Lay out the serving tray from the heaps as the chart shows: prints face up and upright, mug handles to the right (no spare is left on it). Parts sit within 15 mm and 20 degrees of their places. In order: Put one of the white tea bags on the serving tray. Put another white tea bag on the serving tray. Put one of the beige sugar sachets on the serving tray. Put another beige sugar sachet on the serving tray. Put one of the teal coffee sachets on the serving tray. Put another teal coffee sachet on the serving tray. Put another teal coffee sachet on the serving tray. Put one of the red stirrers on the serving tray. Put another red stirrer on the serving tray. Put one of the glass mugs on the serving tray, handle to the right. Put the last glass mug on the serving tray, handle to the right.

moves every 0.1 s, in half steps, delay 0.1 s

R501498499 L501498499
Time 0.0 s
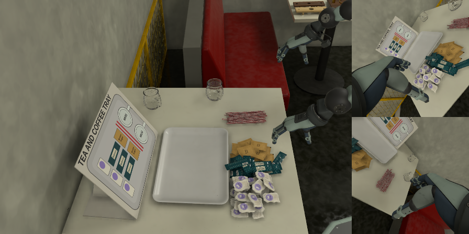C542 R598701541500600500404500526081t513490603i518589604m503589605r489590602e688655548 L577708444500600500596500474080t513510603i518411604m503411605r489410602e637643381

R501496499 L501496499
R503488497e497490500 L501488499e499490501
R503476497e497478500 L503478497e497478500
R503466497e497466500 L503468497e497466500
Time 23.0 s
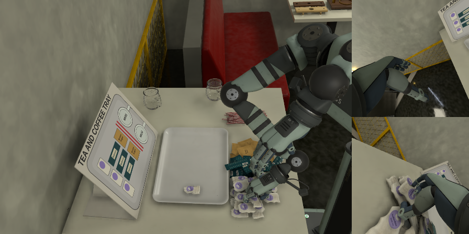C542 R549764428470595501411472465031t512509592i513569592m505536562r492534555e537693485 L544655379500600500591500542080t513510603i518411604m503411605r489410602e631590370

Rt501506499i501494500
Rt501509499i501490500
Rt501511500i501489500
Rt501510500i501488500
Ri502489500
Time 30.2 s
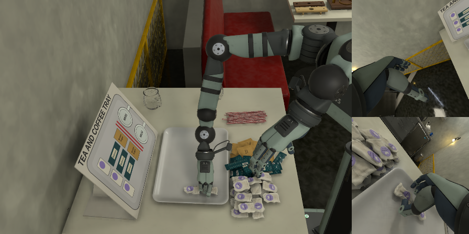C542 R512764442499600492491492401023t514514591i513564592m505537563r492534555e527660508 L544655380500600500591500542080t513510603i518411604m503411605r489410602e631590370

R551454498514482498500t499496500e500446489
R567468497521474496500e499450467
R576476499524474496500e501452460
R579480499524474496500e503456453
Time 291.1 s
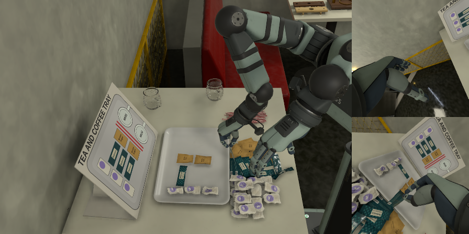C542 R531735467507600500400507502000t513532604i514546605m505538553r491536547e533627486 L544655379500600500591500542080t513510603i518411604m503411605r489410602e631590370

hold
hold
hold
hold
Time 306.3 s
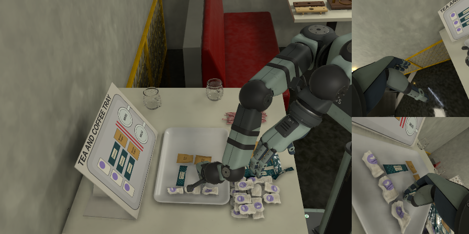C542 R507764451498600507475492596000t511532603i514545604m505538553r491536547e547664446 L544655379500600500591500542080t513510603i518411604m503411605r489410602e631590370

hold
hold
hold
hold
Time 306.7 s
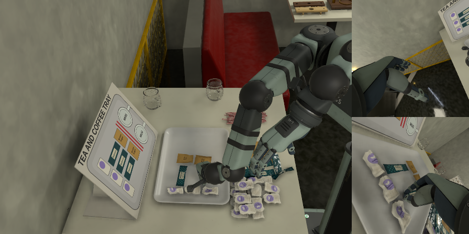C542 R507764451498600507475492596000t511532603i514545604m505538553r491536547e547665446 L544655379500600500591500542080t513510603i518411604m503411605r489410602e631590370

R500496503
hold
hold
hold
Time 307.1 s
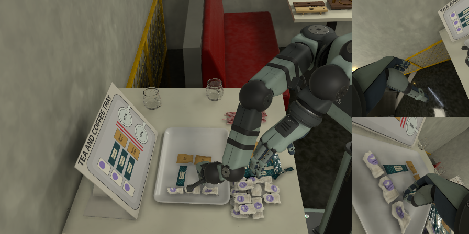C542 R507763451498600507475492596000t511532603i514545604m505538553r491536547e547664446 L544655379500600500591500542080t513510603i518411604m503411605r489410602e631590370

hold
hold
Rt503504499i500497499m500500502r500499502
Rt502497500i499505500m500498505r500499504
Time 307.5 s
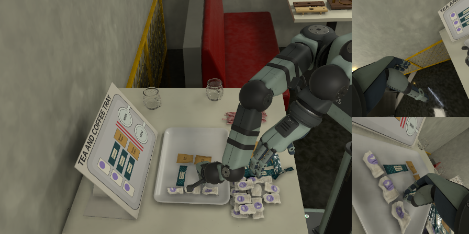C542 R507763451498600507475492596000t511532603i514545604m505538553r491536547e547664446 L544655379500600500591500542080t513510603i518411604m503411605r489410602e631590370

Rt502493501i498508501m500500506r501497506
Ri498509501m500500504r500498506
Ri499506501m500500502r500499505
R503496503m500500502
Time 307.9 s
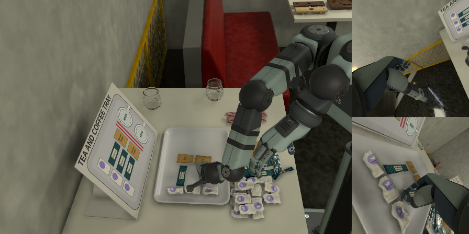C542 R507763451498600507475492596006t513526604i513552605m505537558r492533553e547664446 L544655379500600500591500542080t513510603i518411604m503411605r489410602e631590370

R503488503
R504480504m500500502
R506476506497500500500m500500502
R510472504496500498500
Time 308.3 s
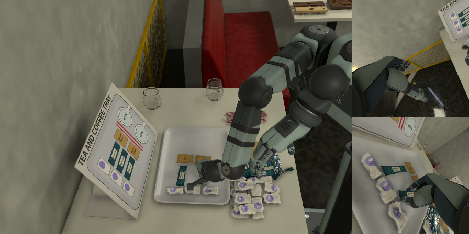C542 R507761452498600507475493596008t513525604i513554605m505537560r491534555e546662446 L544655379500600500591500542080t513510603i518411604m503411605r489410602e631590370

R520466503494500497500
R528462504492500497500m500500501
R527466502493500498500
R520476503494500500500
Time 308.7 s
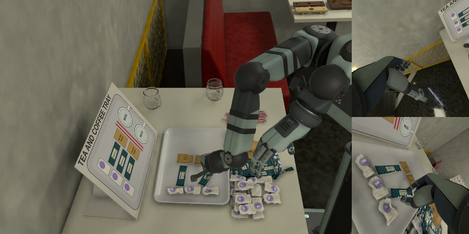C542 R511753452500600502475498597008t513525605i513554605m505537562r491534555e544651449 L544655379500600500591500542080t513510603i518411604m503411605r489410602e631590370

R511486503
R504492502499500499500
hold
hold
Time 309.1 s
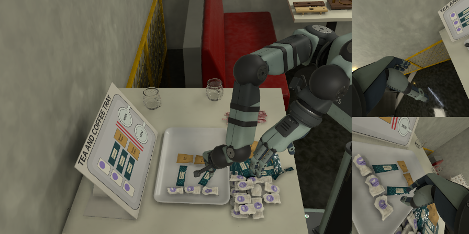C542 R513751452500600500474500597008t513525605i513554605m505537562r491534555e543646451 L544655379500600500591500542080t513510603i518411604m503411605r489410602e631590370

hold
hold
hold
hold
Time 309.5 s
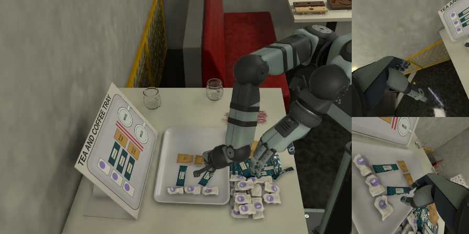C542 R513751452500600500475500597008t513525605i513554605m505537562r491534555e543646451 L544655379500600500591500542080t513510603i518411604m503411605r489410602e631590370

R507506510500510500500t500502500i500498500
R514512520500520500500t500505500i501495500
R518518527500528500500
R520520533500534500500t500505500i501494500
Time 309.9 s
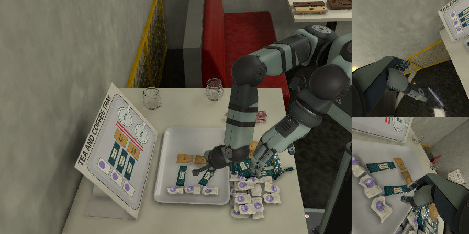C542 R515753454500600500484500599004t513527605i513552606m505537562r491534555e542647452 L545655379500600500591500542080t513510603i518411604m503411605r489410602e631590370

R522520535500534500500t500505500i500495500
R522522535500534500500t500505500i500495500
R522522532500534500500t500505500i501494500
R518522527500532500500t500505500
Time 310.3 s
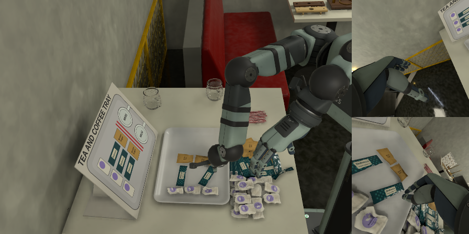C542 R519758461500600500510500599000t513533605i514546606m505537562r491534555e538652457 L544655379500600500591500542080t513510603i518411604m503411605r489410602e631590370

R512520519500520500500t500504498i501494498m500500499
R507522510500508500500t500508497i501491497m500500497r500500498
R504522504t500508498i500494498
R503520503t500507498m500500497r500500497
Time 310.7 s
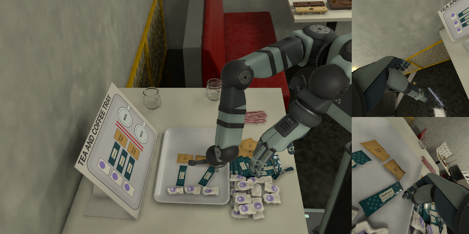C542 R522763464500600500523500597000t512533605i514541605m505537561r491534554e535656461 L544655379500600500591500542080t513510603i518411604m503411605r489410602e631590370

R494512503500496500500t501509498i501495498
R489504505500494500500t501507498i501495498r500501498
R486498505499492501500t501508498i501493498m500500499
R486498505499492501500t501509497i501491497m500500498r500501498
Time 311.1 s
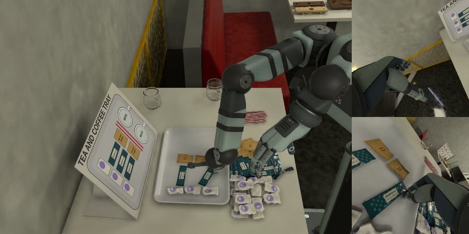C542 R520765465500600500520500598000t512535605i514543605m505537558r491534552e536659460 L544655379500600500591500542080t513510603i518411604m503411605r489410602e631590370

R486498508500492500500m500500497r500501498
R488498508500490500500
R488498508500488500500m500500498r500501498
R490498510500490500500
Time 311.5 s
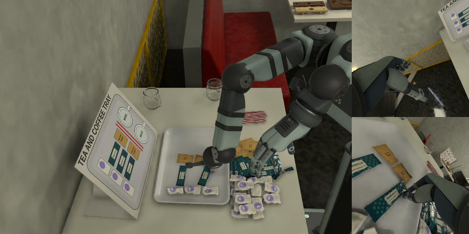C542 R516765466500600500513500599000t512535605i514542605m505537556r491535550e536659460 L544655379500600500591500542080t513510603i518411604m503411605r489410602e631590370

R497492506500494500500
R506484503
R514480500497494500500m500501499
R521476499494490500500
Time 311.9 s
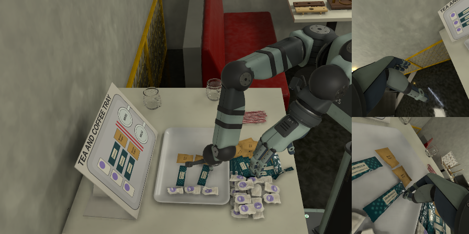C542 R516763467500600500509500600000t512535605i514542605m505537555r491536549e536657460 L544655379500600500591500542080t513510603i518411604m503411605r489410602e631590370

R528472501492484500500
R532470502490480501500
R530474499492482500500t501506498i501495498m500499502r500499501
R523480501494488500500m500499503r500499502e495478515
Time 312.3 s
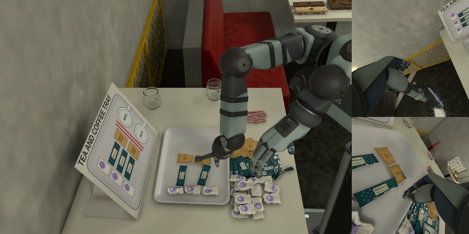C542 R522757467500600494496506600000t512535605i514542605m505538554r491536549e535648464 L544655379500600500591500542080t513510603i518411604m503411605r489410602e631590370

R514488500497494500500i501496499m500499504r500499503
Rt501503499i500501500m500500504r500499503
R503498500i500501500m500500504r500499504
Rt501507498i500495498
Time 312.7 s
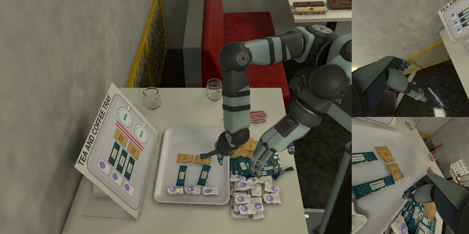C542 R524755466501600492492508599000t512534605i514542605m505537559r491534552e534645466 L544655379500600500591500542080t513510603i518411604m503411605r489410602e631590370

Rm500500501r500500501
Rt501504499i500499500
Ri500501500m500500501r500500501
Rt501504499
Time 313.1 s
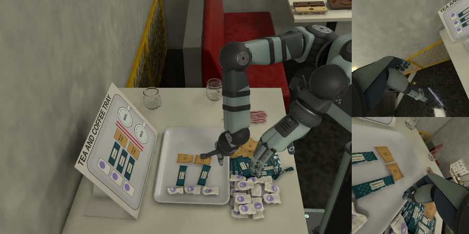C542 R524755466501600492492508599000t512533605i514542605m505537560r491534553e534644466 L544655379500600500591500542080t513510603i518411604m503411605r489410602e631590370

Rt502508498i501495499r500500501
Rt501505499i500498500
Rt501507498i500497499
Rt501508498i501494498m500500499r500500499
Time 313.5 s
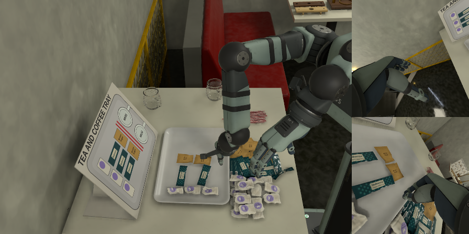C542 R524755466501600492492508599000t512534605i514543605m505537561r491534555e534645466 L544655379500600500591500542080t513510603i518411604m503411605r489410602e631590370

Ri501495498m500500498r500500498
hold
Rt501505498i500497499r500500499
Rt501503499i499500500m500500501r500500501
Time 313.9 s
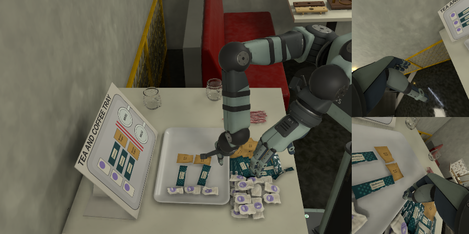C542 R524755466501600492492508599000t511534605i514541605m505537560r491534553e534645466 L544655379500600500591500542080t513510603i518411604m503411605r489410602e631590370

Rm500500502r500500502
Rt502506498i501497499
Rt502508498i501494498m499500500r501500500
Rm500500499r500500499
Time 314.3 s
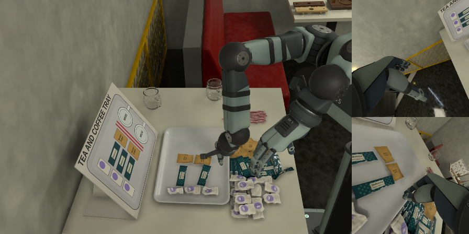C542 R524755466501600492492508599000t511534605i514542605m505537561r491534555e534645466 L544655379500600500591500542080t513510603i518411604m503411605r489410602e631590370

Rt501506498i500496499m500500498
Rt501505499i500498500m500500499
Rm500500501
Rt502507498i501495498m500500501
